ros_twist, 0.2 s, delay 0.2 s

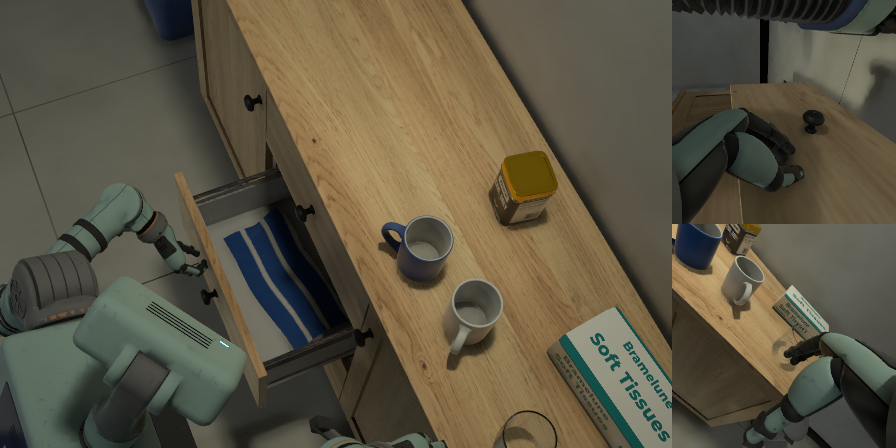R 469 -162 951, 0 0 -100, 100 0 0, 81, tips 13 -10 103, 18 89 104, 3 90 105. L 364 407 488, 64 0 -77, 0 100 0, 13, tips 13 -26 104, 17 -53 105, 4 -51 103. Camera 208 -305 2200, 23 36 -90, 91 -40 8

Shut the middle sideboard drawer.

right_twist: {linear: {x: -0.002, y: 0.001, z: 0.001}, angular: {x: 0.00, y: 0.00, z: 0.00}}
right_gripper: {position: 0.081}
right_thumb: {thumb_x: 0.000, thumb_y: 0.000, thumb_z: 0.000}
right_index: {index_x: 0.000, index_y: 0.000, index_z: 0.000}
right_middle: {middle_x: 0.000, middle_y: 0.000, middle_z: 0.000}
left_twist: {linear: {x: 0.216, y: -0.001, z: 0.001}, angular: {x: 0.00, y: 0.00, z: 0.00}}
left_gripper: {position: 0.015}
left_thumb: {thumb_x: 0.000, thumb_y: 0.000, thumb_z: 0.000}
left_index: {index_x: 0.000, index_y: 0.000, index_z: 0.000}
left_middle: {middle_x: -0.001, middle_y: -0.005, middle_z: 0.002}
